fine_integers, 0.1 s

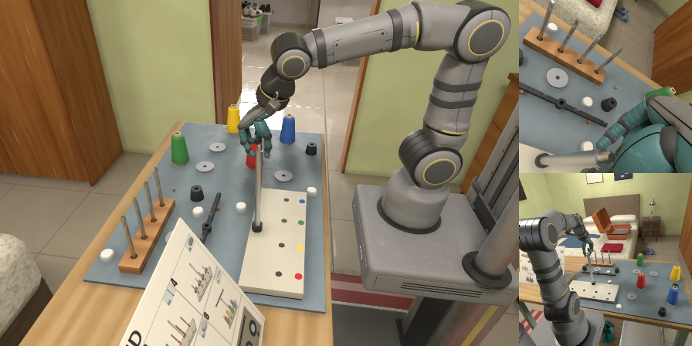R 425 51 265, -26 11 -96, 88 -37 -28, 12, tips 13 22 105, 13 57 105, 6 36 62. Base. Camera 357 664 662, 9 -80 -59, -99 -13 3
42466,5146,26465,-24116,-16018,2321,1196,1268,2216,10467,1324,5710,10513,554,3635,6234,0,0,0

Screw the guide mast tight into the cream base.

42556,5112,26494,-17779,-23574,3278,1219,1253,2231,10466,1317,5702,10509,550,3626,6234,6,-4,-2
